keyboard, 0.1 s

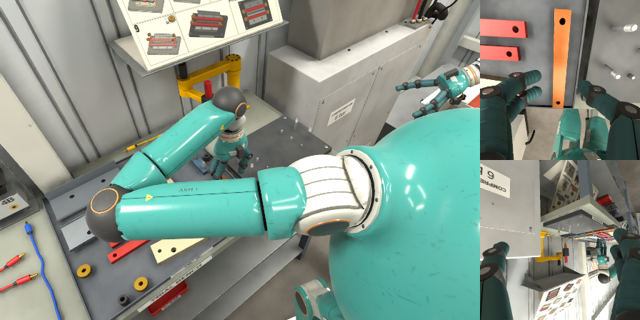R 526 533 728, -83 56 2, -2 0 -100, 126, tips 0 -75 146, 12 74 147, -12 74 147. L -21 595 485, 0 100 0, 78 0 62, 45, tips 0 31 145, 12 -31 147, -12 -31 147. Base. Camera 683, 0 74 67, 100 0 0

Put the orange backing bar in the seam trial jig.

L> f6 x11 thumb 0 3 2 index 0 -2 1 middle 0 -2 1
